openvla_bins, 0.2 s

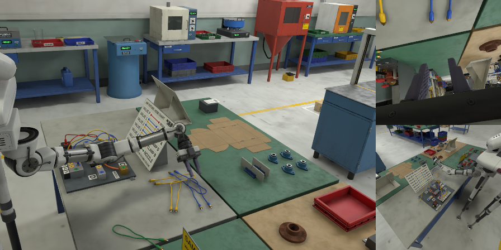R 35 225 1515, 35 89 -29, 86 -18 48, 32. Base. Camera 1003, 5 -90 -43

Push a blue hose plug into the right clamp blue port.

127 139 133 128 128 128 75 128 128 128
